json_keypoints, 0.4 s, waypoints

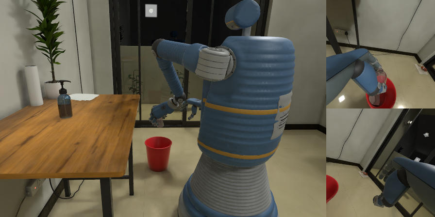R 655 -441 463, 50 -6 -86, 85 -12 51, 80, tips 26 22 198, 37 127 200, 7 128 200, -22 129 194. L 693 -119 494, 45 -46 -77, -52 -83 19, 48, tips 27 -37 198, 37 -111 200, 7 -111 200, -22 -106 194. Camera -422 1088 1100, 63 -71 -30, -74 -67 2
{"right": {"points": [595.1, -434.1, 566.7, 612.4, -435.3, 437.8, 698.1, -447.4, 488.4], "thumb": [26.3, 21.5, 198.0], "index": [36.9, 127.5, 200.2], "middle": [7.4, 127.9, 199.8], "ring": [-21.9, 128.5, 193.9]}, "left": {"points": [639.1, -63.8, 585.9, 675.1, -147.3, 500.6, 710.5, -91.3, 487.5], "thumb": [26.8, -37.5, 197.9], "index": [37.3, -110.7, 199.7], "middle": [7.2, -111.3, 199.7], "ring": [-21.6, -106.0, 193.6]}}

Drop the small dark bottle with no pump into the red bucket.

{"right": {"points": [595.1, -434.2, 566.5, 612.6, -435.4, 437.6, 698.2, -447.4, 488.3], "thumb": [26.1, 21.6, 198.0], "middle": [6.9, 128.2, 200.1], "ring": [-22.2, 129.2, 193.4]}, "left": {"points": [687.3, -91.3, 454.2, 717.2, -176.9, 371.2, 752.4, -138.8, 361.4], "thumb": [28.9, -61.9, 192.7], "index": [36.9, -95.2, 196.4], "middle": [7.7, -101.5, 196.7], "ring": [-21.7, -106.7, 193.7]}}
